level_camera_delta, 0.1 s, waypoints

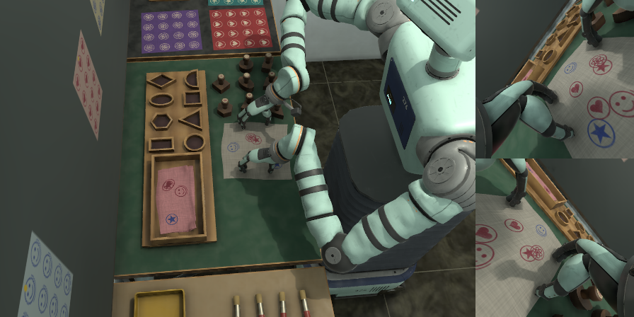R 87 1078 801, 0 100 0, -99 0 -14, 60, tips 13 3 104, 18 75 105, 3 76 105. L 90 1078 642, 0 100 -1, 99 0 -11, 59, tips 13 -3 105, 18 -75 105, 3 -76 105. Base. Camera 1095, 3 85 53, 100 -3 0

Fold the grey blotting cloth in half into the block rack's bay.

R500504500500500500499t500500500i500500500m500500500 L500505500500500500499t500499500i500500500m500500500 B500501500
